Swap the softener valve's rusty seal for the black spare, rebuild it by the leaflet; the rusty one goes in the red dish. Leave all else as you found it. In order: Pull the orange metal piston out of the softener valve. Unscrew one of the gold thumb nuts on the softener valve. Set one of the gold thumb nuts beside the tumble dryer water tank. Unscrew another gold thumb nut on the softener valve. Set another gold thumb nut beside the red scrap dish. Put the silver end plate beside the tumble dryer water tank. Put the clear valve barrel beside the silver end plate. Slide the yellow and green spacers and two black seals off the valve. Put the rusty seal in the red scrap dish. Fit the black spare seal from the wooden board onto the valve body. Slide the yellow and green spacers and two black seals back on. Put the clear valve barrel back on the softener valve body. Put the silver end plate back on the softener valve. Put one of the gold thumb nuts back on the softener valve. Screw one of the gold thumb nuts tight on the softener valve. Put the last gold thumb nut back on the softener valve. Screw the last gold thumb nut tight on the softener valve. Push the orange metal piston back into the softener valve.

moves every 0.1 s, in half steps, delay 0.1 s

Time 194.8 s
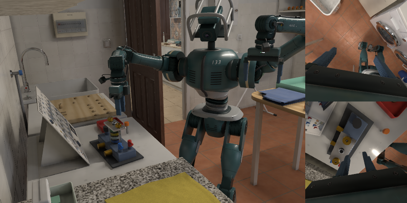C518 R461598528500600500515500599037e459546603 L605564509500600501415500552110e673522540

R501512560502392500500e478508555
R502516558502392500500e479516551
R502520556502390500500e480518553
R500524555500390498500
R500528557500392498500
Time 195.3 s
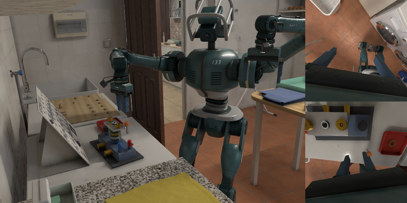C518 R463602544499600500422499563037e453549619 L605564509500600501415500552110e673522540

R500536557500392500500
R500544555500392500500
R500550545502402500500e493520543
R500550527502420500500
R502536511500446500500
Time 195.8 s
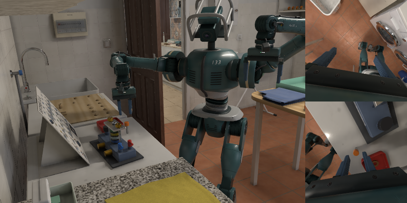C518 R463613559500600500405500470037e449556633 L605564509500600501415500552110e673522540

R502518502
R500504500500496500500
hold
hold
R501522504
R500544508
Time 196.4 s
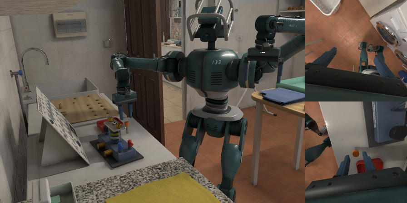C518 R463618560499600500415499448037e449558634 L605564509500600501415500552110e673522540

R499548506
R499538504
R500520502
R500506500
hold
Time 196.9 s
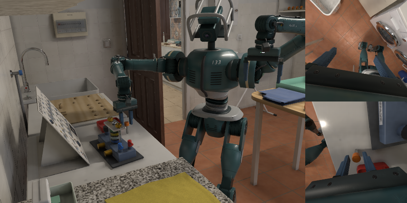C518 R463628562500600500415500448037e448562635 L605564509500600501415500552110e673522540

R500500500500500500476
hold
hold
hold
hold
